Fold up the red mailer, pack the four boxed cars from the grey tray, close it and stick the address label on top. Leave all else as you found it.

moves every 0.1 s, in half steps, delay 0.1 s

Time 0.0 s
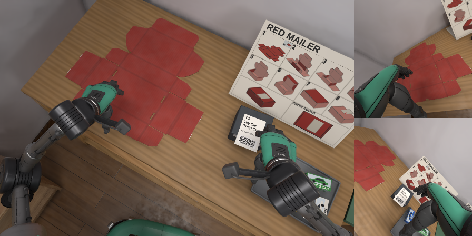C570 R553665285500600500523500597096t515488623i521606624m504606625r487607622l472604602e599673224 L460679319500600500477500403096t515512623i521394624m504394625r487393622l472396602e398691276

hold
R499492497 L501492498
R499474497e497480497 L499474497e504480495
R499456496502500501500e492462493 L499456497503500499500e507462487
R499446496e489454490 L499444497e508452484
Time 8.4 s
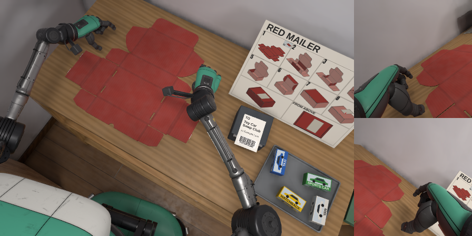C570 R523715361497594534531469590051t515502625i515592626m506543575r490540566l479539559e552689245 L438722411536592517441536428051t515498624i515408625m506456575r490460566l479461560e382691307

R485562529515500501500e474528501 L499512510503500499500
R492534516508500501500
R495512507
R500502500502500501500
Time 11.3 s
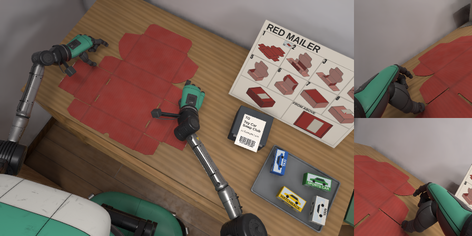C570 R511732354494591540527463589048t516505625i515592626m506543575r490540566l479539559e549698237 L428732396536591520445538426048t517495625i515408625m506456575r490460566l479461560e374707288

R465510462498494499500t500488498 L460514441498496499500t499512498e467524437
R467512467498494499500t500488498 L462516446498496499500t498513498
R472512471500494500500t501488498 L469516455498496499500
R480510474 L475514463t498514497
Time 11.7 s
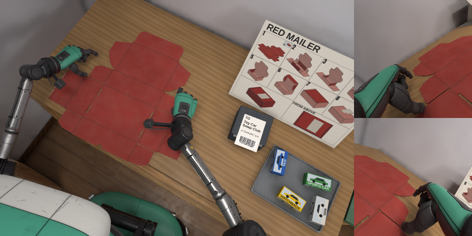C570 R504732346492591540523462590050t515503624i515592626m506543575r490540566l479539559e549699233 L419732384535591521448538423047t516494625i515408625m506456575r490460566l479461560e368711277

R491502484 L484506479t498516497
R501492496498498499500t501488499 L491494495499502502500t498516497
R503472503497484497500 L497474503501514504500t498514497
R502456501496470492500t499501500i500499500 L497460503502528507500t499501499i500503498
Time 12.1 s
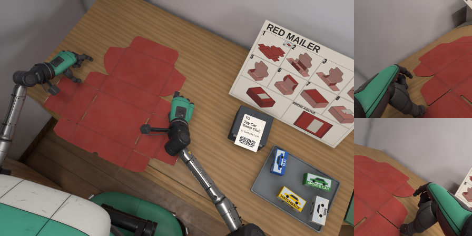C570 R503731344491592539521464591060t516493624i515592626m506543575r490540566l479539559e551697232 L417731382534592520447537423059t515506623i515408625m506456575r490460566l479461560e365710276

R505460487496464492500t499512499i499494493 L489462496504536508500t501486495i500509489
R505480474494462492500t499516494i500490488 L479480486503538510500t501482493i501513483
R508496465494462492500t499515488i500489483 L471496481501538509500t501482486i501511486
R510506461494462492500t500513485i501490488 L467506480501538509500t501484488i501509493
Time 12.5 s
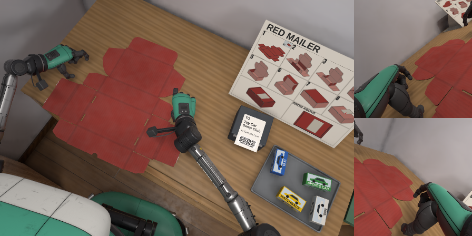C570 R504725341488594533495466594042t515506620i515583617m506543575r490540566l479539559e559687230 L414725380533593514428534440039t515493617i516421612m506456575r490460566l479461560e361705282

R509512457494462494500t501512489i501491494 L464514476501538509500t501490492i500503498
R509512457494462494500t501506494i501497499 L463514474503538510500t500496496i500504499
R510514455494462494500i500497500e529446485 L461514473503538510500t500497499
R512516455494462492500t500503499 L460514475501538509500t500496499i501505499m500500499l500500499
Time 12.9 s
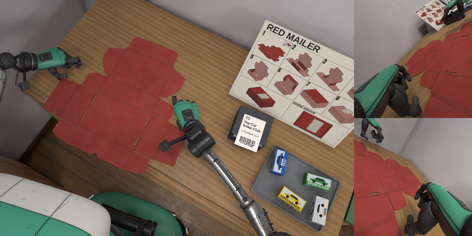C570 R505727332485595527469470590025t516518607i516574608m506543575r490540566l479539559e566677226 L407728375530595508413530462024t516481607i516427608m506456575r490460566l479461560e358701284

R512516455494462492500t500504499i501495498m500500499r500500499 L460514475501538509500t500499500i500501500
R510514455494462494500t500501500i500499500m500501500 L462512476501538509500t500498499i500503499
R506516453492462493500t500502499i500497499m500500499 L460514475500538511500t501493498i501508497m500500497r500499498l500500498
R506518453493462491500t501507498i501493498m500500497r500500497l500500498 L459512477502538511500t501500500i500498500m500500501r500499500l500500501
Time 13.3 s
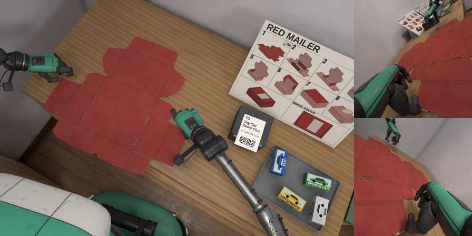C570 R507730323485597519446476580021t516521606i517571607m506544574r490540566l479539559e569670223 L399731370525597502404525487019t516478606i517430607m506456574r490460566l479461559e356697288

R506518453494462492500t501501500i500501500m500499500r500500501l500500501 L461514478503538510500t500502501m500500501r500500501
R505518455494462494500m500500501r500500501l500500501 L466516477501536509500i499494502
R505514463494468494500 L473516480501530509500
R505510474496476494500 L478512484499524508500
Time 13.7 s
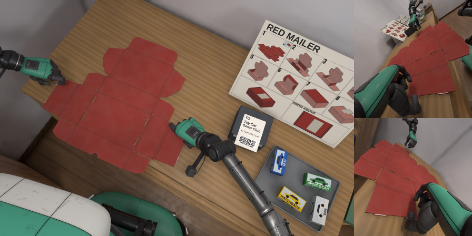C570 R508734314486598511425482564019t517523606i517571607m506543574r490540566l478539560e569669221 L391734365518598498402518512021t517478606i517428607m506456574r490460566l478461560e355694291

R504504484499486497500 L489506490501514504500
R500502494
L501500498
hold
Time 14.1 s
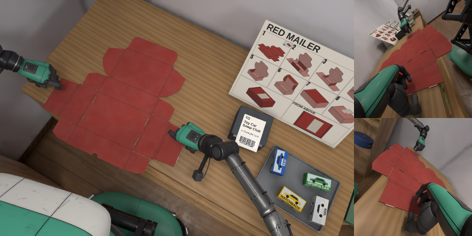C570 R509735311487599510420484558020t517522606i517571607m506543574r490540566l478539560e569669221 L389735363515599497403516520021t516478607i517428608m506456574r490460566l478461560e355693291

hold
Le508506501
Le525518502
Le537526503
Le543528505
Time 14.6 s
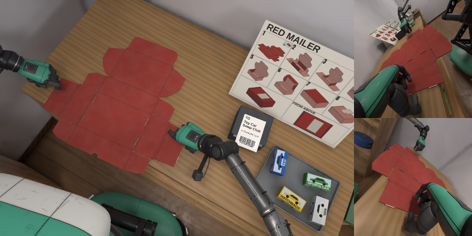C570 R509735311487599509420484558020t517522606i517571607m506543574r490540566l478539560e569669221 L389735363516599497403516520021t516478607i517428608m506456574r490460566l478461560e359696292

Le547526506
Le540520506
hold
hold
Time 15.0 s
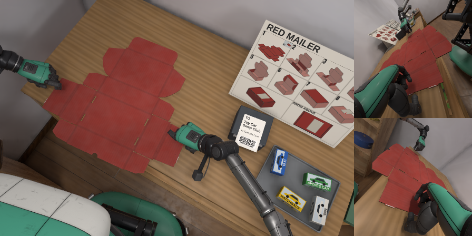C570 R509735311487599509420484558020t517522606i517571607m506543574r490540566l478539560e569669221 L389735363516599497403516520021t516478607i517428608m506456574r490460566l478461560e366700292

hold
R494514492 L506512494
R490526486498502499500 L511524487499502502500e490506488
R491532488 L510530489e485502488
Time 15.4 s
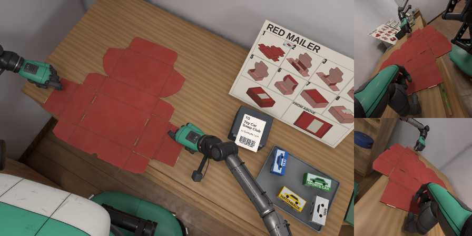C570 R508738310488599509420485558020t517522606i517571607m506543574r490540566l478539560e569670221 L390738362515599497403515521021t516478607i517428608m506456574r490460566l478461560e366701291

R497524497 L504522495e485498495
R493516502 L505514498e489498494
R486508503 L511506493e492502493
R478508507t500499501 L517504493498500499500e496506492
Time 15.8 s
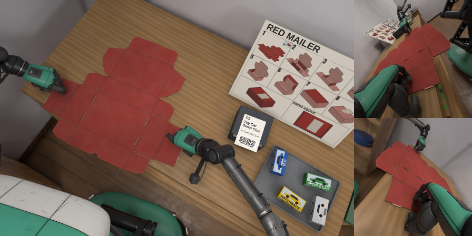C570 R507740309488599509420485559020t516523605i517571607m506543574r490540566l478539560e568671222 L391740361514599497403515521021t516478606i517428608m506456574r490460566l478461560e363700290

R478506509 L520504492t501500501
R477502511t500498502 L520500490
R474498512 L524498487
R475494510 L523494489t503497499
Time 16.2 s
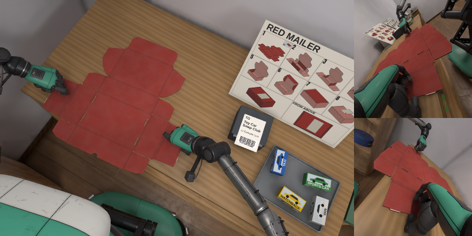C570 R504739311489599508420486559025t516517608i517571607m506543574r490540566l478539560e568672224 L393739360513599497403514521026t514483609i517428608m506456574r490460566l478461560e363701289

R478488509t501505499 L520490492t504494497e494500494
R480478508t501507498 L519480494t504491496e484492496
R478468507t502510496 L519470494t504489494e486490497
R476462506t503512494 L524466494t503487493e488492498
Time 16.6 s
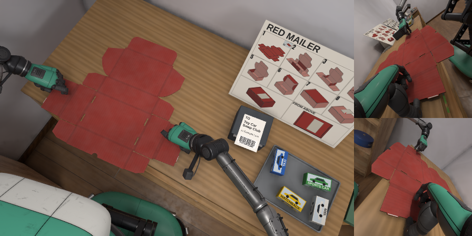C570 R503735312489599508420486559030t514513610i517571607m506543574r490540566l478539560e568671225 L395734359513599497403514521029t516486609i517428608m506456574r490460566l478461560e360700288

R473462510t504515493 L526468492t503485493e485490499
R468466512t504516492 L529474489t503485492e489496496
R465470515t505516492 L534480487t503488494
R462480516t505514494e496498524 L534490487t502491497
